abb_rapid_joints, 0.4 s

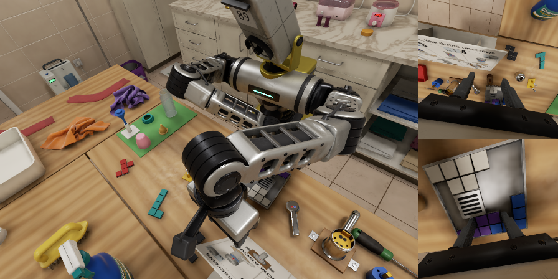R joints 115 -10 -108 109 -71 62 111, 242 98 22, 0 0 -100, -1 -100 0, 57. L joints 119 12 -99 32 -72 113 -166, 560 183 291, 0 0 -100, -14 -99 0, 58. Torso joints 306. Base. Camera 665 299 714, -45 -50 -74, -63 76 -13
T_ROB_R: MoveAbsJ [115.2,-10.1,-107.5,109.0,-71.5,62.4,111.5], vmax, fine, tool0;
T_ROB_R: g_MoveTo 57.0;
T_ROB_L: MoveAbsJ [119.4,11.7,-99.0,32.0,-71.8,112.8,-166.1], vmax, fine, tool0;
T_ROB_L: g_MoveTo 58.4;
Set_torso [306.4];
Set_base [0.0,0.0,0.0];

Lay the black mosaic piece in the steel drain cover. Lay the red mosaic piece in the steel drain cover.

T_ROB_R: MoveAbsJ [117.5,-2.2,-104.1,111.8,-68.3,66.9,103.3], vmax, fine, tool0;
T_ROB_R: g_MoveTo 65.9;
T_ROB_L: MoveAbsJ [117.9,12.0,-97.4,41.7,-70.3,109.2,-156.5], vmax, fine, tool0;
T_ROB_L: g_MoveTo 67.2;
Set_base [-0.1,0.0,0.0];
